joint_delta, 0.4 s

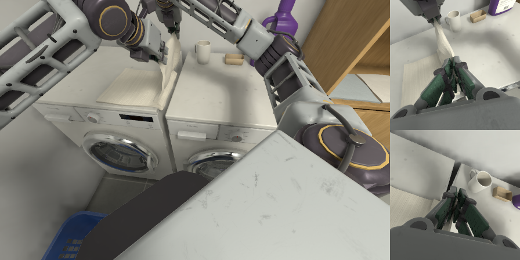R joints 84 51 -60 92 47 -105 65, 693 -411 199, 46 -43 -78, -65 -76 3, 5. L joints 87 5 -68 96 62 -72 38, 528 -254 206, 43 -61 -66, -80 -60 4, 5. Torso joints 193. Camera 87 -49 423, 50 -38 -78, -61 -79 0

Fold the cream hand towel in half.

R436636554587582506498495 L488424461517427517564499
